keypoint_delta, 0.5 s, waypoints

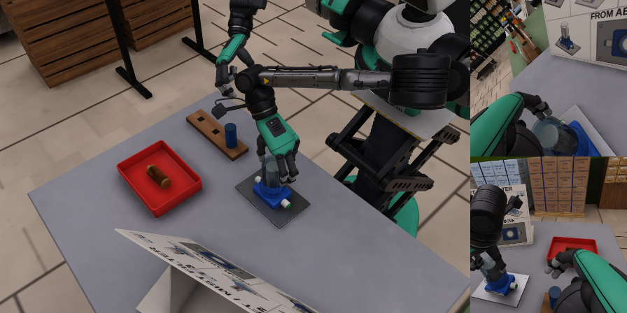R -5 616 796, 37 77 -53, -82 0 -57, 65, tips 15 7 124, 24 86 125, 6 87 125, -9 40 66, -21 39 60. L 60 698 588, 0 100 0, -57 0 82, 74, tips 15 -2 124, 24 -91 125, 6 -91 125, -10 -40 66, -21 -39 60. Base. Camera 809, -3 74 67, 100 5 0

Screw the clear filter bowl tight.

R500500500504500502496500497t500499500i500500500m500500500r500500499l500500500 L500500500510501485489501515t500491500i500509500m500509500r500500499l500500500 B500500500
